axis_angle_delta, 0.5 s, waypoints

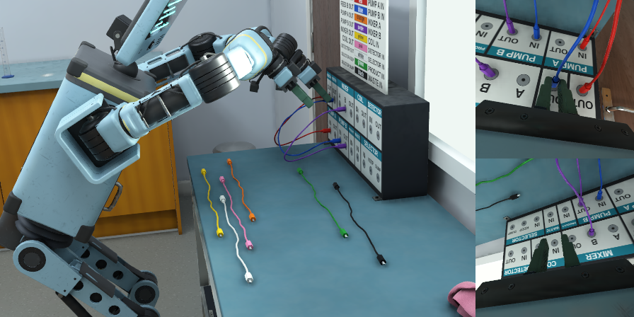R 631 -112 1077, 64 -10 -76, 14 99 -1, 24. L 734 84 1037, 63 0 -78, 2 100 1, 13. Base. Camera 220 -1929 1540, 11 94 -32, 99 -13 -6

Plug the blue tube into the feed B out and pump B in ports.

right position: 0.1 0.0 -0.1; rotation: -0.02 0.15 0.99 0.5
left position: 1.4 0.0 0.0; rotation: -0.10 -0.99 0.08 0.5; gripper: 0.0
base: 0.0 0.0 0.0
